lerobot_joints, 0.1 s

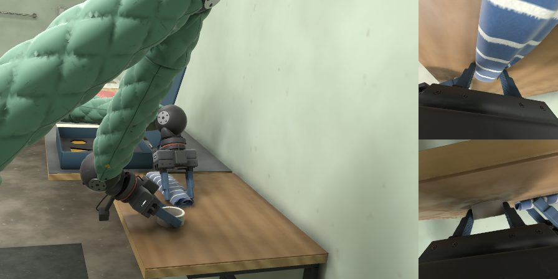R joints 133 -3 -130 130 -127 70 145, 612 129 17, 82 0 -57, 0 100 0, 63. L joints 87 63 -84 117 107 -70 -39, 682 249 19, 1 -50 -87, 100 0 1, 55. Torso joints 479. Camera 215 -846 476, 43 87 -24, 90 -41 11
{"right_j1.pos": 133.1, "right_j2.pos": -2.5, "right_j3.pos": -129.8, "right_j4.pos": 130.1, "right_j5.pos": -127.3, "right_j6.pos": 70.0, "right_j7.pos": 144.6, "right_grip.pos": 57, "left_j1.pos": 86.9, "left_j2.pos": 63.3, "left_j3.pos": -83.8, "left_j4.pos": 116.9, "left_j5.pos": 107.4, "left_j6.pos": -70.2, "left_j7.pos": -39.2, "left_grip.pos": 50, "t1.pos": 479.0}

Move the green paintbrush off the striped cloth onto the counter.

{"right_j1.pos": 133.2, "right_j2.pos": -2.5, "right_j3.pos": -129.8, "right_j4.pos": 130.1, "right_j5.pos": -127.2, "right_j6.pos": 69.9, "right_j7.pos": 144.5, "right_grip.pos": 53, "left_j1.pos": 86.8, "left_j2.pos": 63.3, "left_j3.pos": -83.8, "left_j4.pos": 116.9, "left_j5.pos": 107.4, "left_j6.pos": -70.1, "left_j7.pos": -39.2, "left_grip.pos": 46, "t1.pos": 479.0}
